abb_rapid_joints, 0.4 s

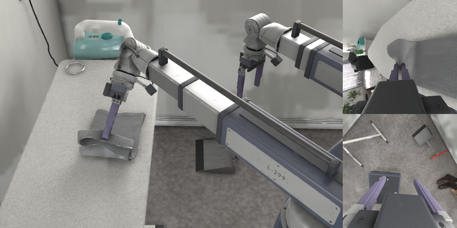R joints 4 18 51 0 -90 -4, 518 -203 897, 0 0 -100, 0 -100 0, 80. L joints -2 115 106 -45 -107 36, 606 309 973, -28 68 -68, 55 -47 -69, 8. Torso joints 646. Camera -88 698 1760, 54 -49 -68, -68 -73 -1
T_ROB_R: MoveAbsJ [4.0,18.4,50.9,-0.1,-90.1,-4.0], vmax, fine, tool0;
T_ROB_R: g_MoveTo 80.0;
T_ROB_L: MoveAbsJ [-2.1,115.2,105.9,-44.6,-107.4,36.3], vmax, fine, tool0;
T_ROB_L: g_MoveTo 7.7;
Set_torso [646.0];

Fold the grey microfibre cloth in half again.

T_ROB_L: MoveAbsJ [-7.2,145.6,136.6,-40.0,-109.8,43.1], vmax, fine, tool0;
T_ROB_L: g_MoveTo 4.6;
